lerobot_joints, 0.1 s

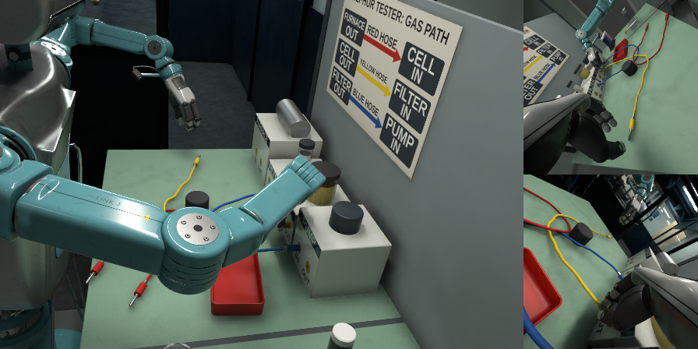R joints 91 26 -81 72 106 -59 -59, 606 -51 59, 17 6 -98, -6 100 5, 7, tips 16 34 124, 21 55 126, 4 56 125. L joints 76 98 -66 121 111 -49 -46, 428 366 108, 16 4 -99, -52 85 -5, 29, tips 15 -25 124, 21 -68 126, 4 -69 125. Torso joints 206. Base. Camera 324 -806 656, 25 82 -51, 97 -22 11
{"right_j1.pos": 91.0, "right_j2.pos": 25.5, "right_j3.pos": -80.5, "right_j4.pos": 71.8, "right_j5.pos": 105.7, "right_j6.pos": -58.6, "right_j7.pos": -58.7, "right_grip.pos": 7, "right_thumb_x.pos": 16.2, "right_thumb_y.pos": 33.7, "right_thumb_z.pos": 124.2, "right_index_x.pos": 21.1, "right_index_y.pos": 54.8, "right_index_z.pos": 125.9, "right_middle_x.pos": 4.3, "right_middle_y.pos": 55.9, "right_middle_z.pos": 125.1, "left_j1.pos": 75.5, "left_j2.pos": 97.8, "left_j3.pos": -66.3, "left_j4.pos": 121.4, "left_j5.pos": 111.3, "left_j6.pos": -48.8, "left_j7.pos": -45.5, "left_grip.pos": 30, "left_thumb_x.pos": 15.0, "left_thumb_y.pos": -24.8, "left_thumb_z.pos": 124.2, "left_index_x.pos": 20.9, "left_index_y.pos": -68.3, "left_index_z.pos": 125.7, "left_middle_x.pos": 3.8, "left_middle_y.pos": -68.7, "left_middle_z.pos": 125.3, "t1.pos": 205.7, "forward.pos": 0.0, "left.pos": 0.0, "turn_left.pos": 0.0}

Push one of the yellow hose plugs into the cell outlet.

{"right_j1.pos": 91.0, "right_j2.pos": 25.6, "right_j3.pos": -80.6, "right_j4.pos": 72.0, "right_j5.pos": 105.6, "right_j6.pos": -58.6, "right_j7.pos": -58.6, "right_grip.pos": 0, "right_thumb_x.pos": 16.4, "right_thumb_y.pos": 43.7, "right_thumb_z.pos": 120.7, "right_index_x.pos": 20.3, "right_index_y.pos": 49.4, "right_index_z.pos": 122.9, "right_middle_x.pos": 4.3, "right_middle_y.pos": 55.5, "right_middle_z.pos": 123.6, "left_j1.pos": 75.5, "left_j2.pos": 97.8, "left_j3.pos": -66.3, "left_j4.pos": 121.5, "left_j5.pos": 111.3, "left_j6.pos": -48.8, "left_j7.pos": -45.5, "left_grip.pos": 30, "left_thumb_x.pos": 15.3, "left_thumb_y.pos": -24.7, "left_thumb_z.pos": 124.2, "left_index_x.pos": 21.0, "left_index_y.pos": -68.2, "left_index_z.pos": 125.7, "left_middle_x.pos": 3.8, "left_middle_y.pos": -69.3, "left_middle_z.pos": 125.2, "t1.pos": 205.7, "forward.pos": 0.1, "left.pos": 0.0, "turn_left.pos": 0.0}
